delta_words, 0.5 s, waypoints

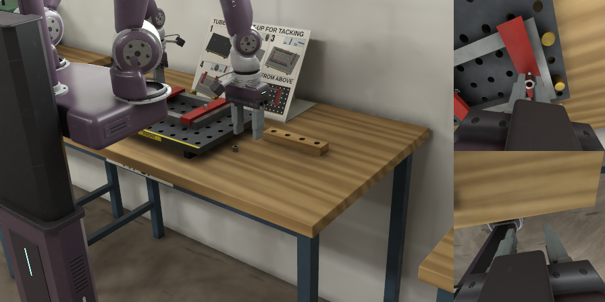R 20 571 1277, -1 100 0, 77 1 -64, 48. L -254 628 1800, 0 100 1, -34 0 94, 16. Base. Camera 1603, -2 44 90, 100 5 0

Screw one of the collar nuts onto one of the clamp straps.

R right 0 L down 11 tipaway 0 close 16
